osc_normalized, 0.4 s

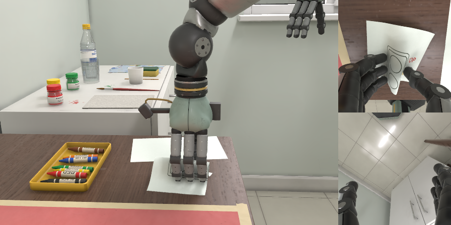R 558 51 1006, 0 0 -100, 0 100 0, 126, tips 0 -75 145, 23 74 147, 0 74 147, -23 74 147. L 450 654 786, -1 0 -100, 64 -77 -1, 27, tips 0 24 145, 23 -21 147, 0 -20 147, -23 -19 147. Camera 13 1084 1088, 73 -62 -29, -65 -76 -1

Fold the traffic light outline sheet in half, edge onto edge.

[0.000, 0.000, 0.000, 0.000, 0.000, 0.000, -1.00, 0.000, 0.000, 0.000, 0.000, 0.000, 0.000, 0.000, 0.000, 0.000, 0.000, 0.000, 0.000, 0.000, -0.002, 0.107, 0.000, 0.000, 0.000, 0.82, 0.000, -0.031, 0.000, 0.000, 0.039, 0.001, 0.000, 0.042, 0.000, 0.000, 0.041, 0.001]
